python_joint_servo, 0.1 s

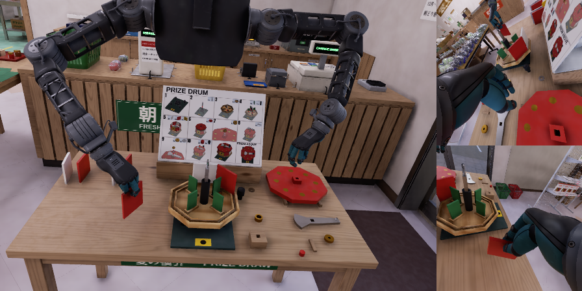R joints 44 55 -72 96 91 -41 -21, 469 -177 949, -23 16 -96, 63 78 -2, 3, tips 14 35 125, 23 51 126, 6 55 125, -10 42 56. L joints 44 101 -92 120 127 -23 -83, 282 388 972, 0 0 -100, -48 88 0, 16, tips 15 -31 124, 24 -62 125, 6 -62 125, -10 -40 66. Torso joints 528. Base. Camera 1208 -11 1516, -88 9 -47, 5 99 10
right.servo_j([0.765, 0.956, -1.262, 1.672, 1.590, -0.713, -0.369])
right.gripper.move(0.003)
right.move_thumb(0.014, 0.035, 0.125)
right.move_index(0.023, 0.051, 0.126)
right.move_middle(0.006, 0.055, 0.125)
right.move_ring(-0.010, 0.042, 0.056)
left.servo_j([0.760, 1.762, -1.607, 2.096, 2.209, -0.406, -1.450])
left.gripper.move(0.016)
left.move_thumb(0.015, -0.031, 0.124)
left.move_index(0.024, -0.062, 0.125)
left.move_middle(0.006, -0.062, 0.125)
left.move_ring(-0.010, -0.040, 0.066)
torso.move(0.528)
base.move(0.000, 0.000, 0.000)

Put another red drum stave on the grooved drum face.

right.servo_j([0.830, 0.836, -1.305, 1.650, 1.421, -0.699, -0.115])
right.gripper.move(0.000)
right.move_thumb(0.018, 0.053, 0.119)
right.move_index(0.023, 0.047, 0.123)
right.move_middle(0.006, 0.049, 0.122)
left.servo_j([0.760, 1.758, -1.610, 2.093, 2.213, -0.404, -1.455])
torso.move(0.530)
